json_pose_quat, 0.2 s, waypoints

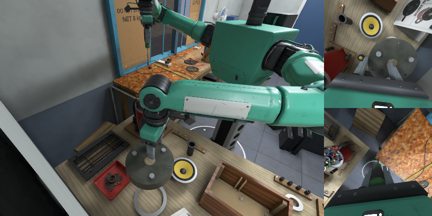R 499 -295 402, 0 0 -100, -26 -97 1, 29. L 703 243 206, 0 0 -100, 75 66 0, 59. Base. Camera 837 516 602, -39 -69 -61, -88 46 4
{"right": {"position": [0.499, -0.295, 0.402], "rotation": [0.002, 0.992, -0.129, -0.001], "gripper": 0.029}, "left": {"position": [0.703, 0.243, 0.206], "rotation": [0.001, 0.411, 0.912, 0.001], "gripper": 0.059}, "base": [0.000, 0.000, 0.000]}

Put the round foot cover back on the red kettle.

{"right": {"gripper": 0.000}, "left": {"position": [0.693, 0.223, 0.253], "rotation": [0.001, 0.423, 0.906, 0.001], "gripper": 0.049}}
